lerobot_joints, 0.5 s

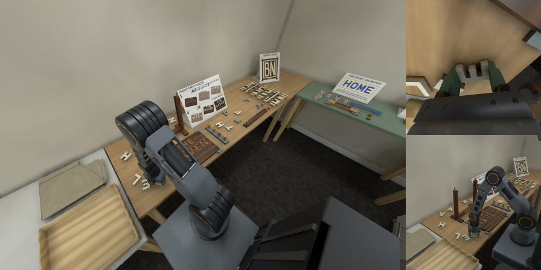R joints -8 38 127 0 15 69, 401 47 771, 0 0 -100, -87 -49 0, 55. Torso joints 486. Base. Head -46 48. Camera -6 109 1513, 46 -49 -74, -72 -69 0
{"j1.pos": -7.9, "j2.pos": 38.1, "j3.pos": 126.7, "j4.pos": -0.2, "j5.pos": 15.3, "j6.pos": 68.8, "grip.pos": 59, "t1.pos": 486.4, "forward.pos": 0.0, "left.pos": 0.0, "turn_left.pos": 0.0, "pan.pos": -46.4, "tilt.pos": 47.7}

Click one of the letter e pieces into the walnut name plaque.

{"j1.pos": -7.9, "j2.pos": 34.4, "j3.pos": 127.7, "j4.pos": -0.2, "j5.pos": 18.1, "j6.pos": 68.8, "grip.pos": 48, "t1.pos": 486.4, "forward.pos": 0.0, "left.pos": 0.0, "turn_left.pos": 0.0, "pan.pos": -46.4, "tilt.pos": 47.7}
